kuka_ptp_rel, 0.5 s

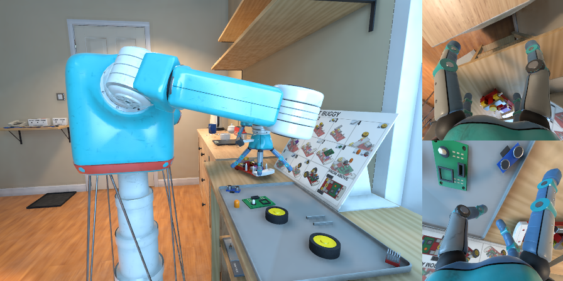R joints 69 40 -66 106 78 -92 19, 416 -121 882, 0 0 -100, 52 86 0, 26, tips 0 -21 123, 93 0 112, 0 18 123, -96 0 108. L joints 76 49 -70 77 -93 87 58, 551 258 913, 0 0 -100, 96 27 0, 126, tips 0 73 123, 72 0 123, 0 -73 123, -72 0 123. Torso joints 431. Base. Camera 63 -761 1111, 27 95 -17, 96 -27 -1

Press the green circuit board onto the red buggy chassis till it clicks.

R: PTP_REL {A1 -3.76, A2 8.89, A3 -1.47, A4 11.32, A5 -1.20, A6 2.31, A7 -17.07}
R: GRIP(7.9)
R: SET_thumb({thumb_x 0.0, thumb_y 1.0, thumb_z -0.4})
R: SET_index({index_x -0.2, index_y 0.0, index_z -0.1})
R: SET_middle({middle_x 0.0, middle_y -4.5, middle_z -1.0})
R: SET_ring({ring_x 0.3, ring_y 0.0, ring_z -0.3})
